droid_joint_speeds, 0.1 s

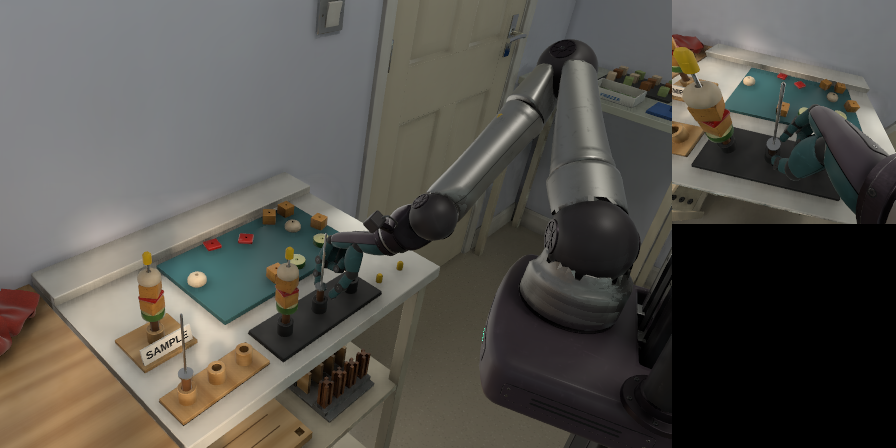R joints 72 67 63 140 -155 46 139, 439 -4 58, 22 40 -89, 90 -44 3, 14, tips 15 26 124, 15 67 126, 7 44 67, -10 42 59, -21 39 54. Torso joints 680. Camera 158 738 710, 29 -78 -55, -91 -40 9

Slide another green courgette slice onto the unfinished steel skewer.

[0.03, -0.14, 0.06, -0.25, 0.36, -0.21, -0.25, 0.70, 0.000, -0.047, 0.000, 0.003, 0.045, 0.000, 0.000, 0.000, 0.000, 0.000, 0.000, 0.000, 0.000, 0.000, 0.000, -0.004]
